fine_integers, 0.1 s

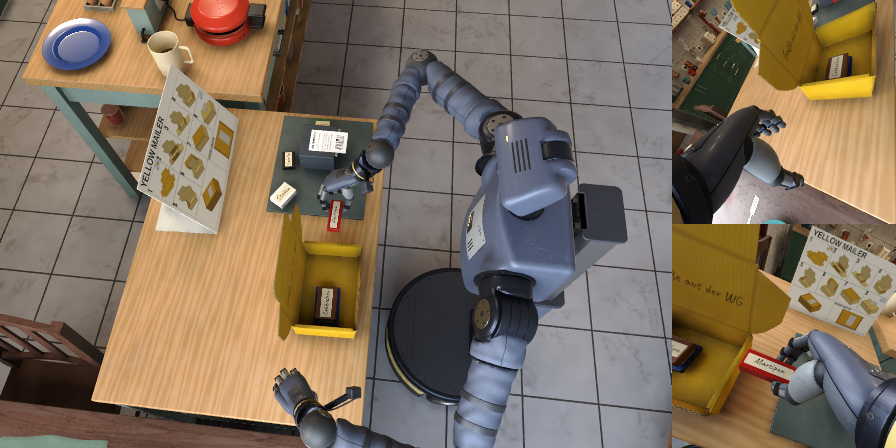R 469 -111 994, 2 31 -95, 100 -3 0, 28, tips 15 24 124, 24 68 125, 6 68 126, -10 43 56, -22 42 51. L 484 394 1002, 0 0 -100, -67 74 0, 80, tips 15 1 125, 21 -94 125, 4 -94 126, -13 -95 122, -27 -96 107. Base. Camera 353 550 2304, 8 -42 -90, -99 -12 -3
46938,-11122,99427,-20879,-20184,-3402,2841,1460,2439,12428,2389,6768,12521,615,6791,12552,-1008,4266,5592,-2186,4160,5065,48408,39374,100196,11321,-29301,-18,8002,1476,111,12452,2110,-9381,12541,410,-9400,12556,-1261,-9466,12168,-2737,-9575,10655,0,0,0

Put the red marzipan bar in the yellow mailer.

46277,-5649,99515,-20690,-20353,-3369,1387,1614,4735,11733,2250,5654,12225,597,5549,12129,-1019,4287,5565,-2148,4161,5063,48414,39411,100185,11321,-29296,-9,8006,1482,101,12455,2105,-9334,12541,415,-9419,12556,-1259,-9485,12166,-2727,-9589,10658,16,0,2
